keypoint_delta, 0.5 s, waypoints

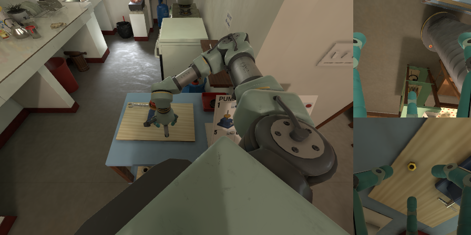R -52 592 381, 0 100 0, -15 0 99, 66, tips 0 -41 143, 36 21 143, -36 20 143. L -434 238 70, 0 100 0, 75 0 66, 142, tips 0 82 147, 71 -41 147, -71 -41 147. Base. Head -41 53. Camera 666, 0 80 60, 100 0 0

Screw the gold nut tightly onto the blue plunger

R501528500499499505500499496t500500500i499500500m501500499 L500500500501499499501500499 B500500500
